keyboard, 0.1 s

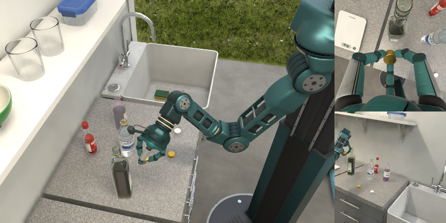R -88 867 646, -42 91 -5, 35 22 91, 25, tips 0 -21 151, 17 10 151, -19 11 152. Camera 1120, -1 71 71, 100 1 0

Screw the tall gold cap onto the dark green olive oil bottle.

> a7 r12 s4 i2 q4 x14
